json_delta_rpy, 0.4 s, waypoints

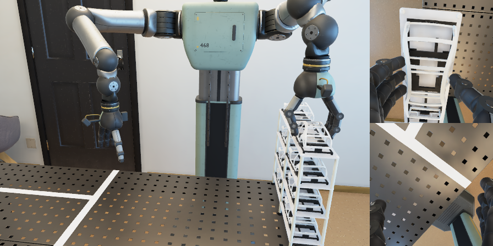R 482 -343 139, 1 -1 -100, -77 -64 0, 126, tips 0 -76 145, 23 74 147, 0 74 147, -23 74 147. L 680 256 320, 2 2 -100, 0 -100 -2, 61, tips 0 35 148, 23 -43 147, 0 -45 149, -23 -43 146. Camera 1452 57 594, -93 -14 -33, -15 99 0

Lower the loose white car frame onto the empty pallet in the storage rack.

{"right": {"position": {"x": 0.0, "y": -0.1, "z": 0.0}, "rotation": {"roll": -0.1, "pitch": 0.0, "yaw": 0.0}, "thumb": {"thumb_x": 0.0, "thumb_y": 0.2, "thumb_z": -0.5}, "index": {"index_x": 0.0, "index_y": -0.1, "index_z": 0.1}, "middle": {"middle_x": 0.0, "middle_y": -0.3, "middle_z": 0.3}, "ring": {"ring_x": 0.0, "ring_y": -0.9, "ring_z": 0.2}}, "left": {"position": {"x": -0.5, "y": 0.2, "z": 11.0}, "grip": 0.58, "thumb": {"thumb_x": 0.0, "thumb_y": 7.4, "thumb_z": -1.0}, "index": {"index_x": 0.0, "index_y": -8.2, "index_z": 0.0}, "middle": {"middle_x": 0.0, "middle_y": -8.4, "middle_z": 0.0}, "ring": {"ring_x": 0.0, "ring_y": -8.1, "ring_z": 0.0}}}
